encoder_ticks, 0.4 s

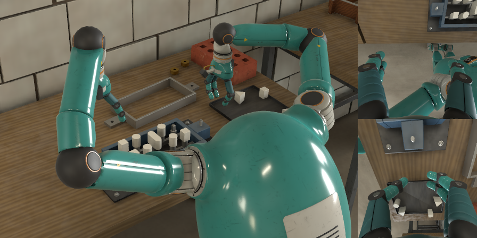R joints 109 71 -61 117 -75 98 -110, 433 -170 980, 0 1 -100, 100 6 0, 39, tips 0 -28 145, 12 28 147, -12 28 147. L joints 79 131 -11 115 -37 115 -53, 244 365 1185, 0 0 -100, 0 -100 0, 126, tips 0 75 145, 12 -74 147, -12 -74 147. Torso joints 403. Base. Camera -869 859 2059, 68 -45 -58, -54 -84 2
3285,2851,1351,3380,1193,3166,798,39,0,-28,145,12,28,147,-12,28,147,2952,3541,1922,3355,1626,3358,1441,126,0,75,145,12,-74,147,-12,-74,147,403,0,0,2048

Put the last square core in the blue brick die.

3248,2978,1339,3335,1188,3154,622,39,0,-29,145,12,28,147,-12,28,147,2948,3543,1925,3353,1627,3358,1440,126,0,75,145,12,-74,147,-12,-74,147,402,0,0,2048
